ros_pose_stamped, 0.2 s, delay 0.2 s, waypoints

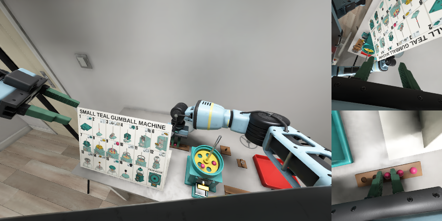R 442 -87 22, -23 7 -97, 31 95 0, 19. L 359 238 372, 11 -66 -74, 99 17 0, 59. Base. Camera 115 -7 575, 74 -6 -67, -8 -100 0
right_pose: {position: {x: 0.4422, y: -0.0868, z: 0.0221}, orientation: {x: -0.157, y: -0.980, z: -0.018, w: 0.122}}
right_gripper: {position: 0.0193}
left_pose: {position: {x: 0.3589, y: 0.2384, z: 0.3720}, orientation: {x: 0.602, y: 0.713, z: -0.231, w: 0.274}}
left_gripper: {position: 0.0592}
base: {forward: 0.0000, left: 0.0000, turn_left: 0.000}

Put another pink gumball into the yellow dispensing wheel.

right_pose: {position: {x: 0.4425, y: -0.0862, z: 0.0231}, orientation: {x: -0.160, y: -0.980, z: -0.019, w: 0.120}}
right_gripper: {position: 0.0094}
left_pose: {position: {x: 0.3592, y: 0.2384, z: 0.3722}, orientation: {x: 0.602, y: 0.714, z: -0.230, w: 0.274}}
base: {forward: -0.0002, left: 0.0003, turn_left: 0.001}
